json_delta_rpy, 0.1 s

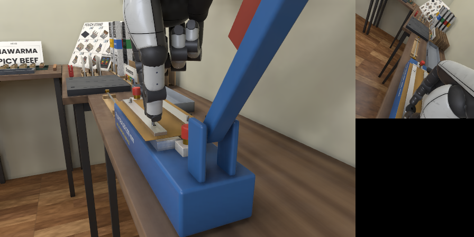R 516 -166 114, 0 0 -100, 19 98 0, 6, tips 22 48 177, 22 85 179, 9 64 89, -14 60 80, -31 59 72. Base. Camera 411 -507 205, 37 88 -31, 92 -39 0

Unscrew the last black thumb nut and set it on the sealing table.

{"arm": {"position": {"x": 0.1, "y": -0.9, "z": 1.2}, "grip": 0.00}}
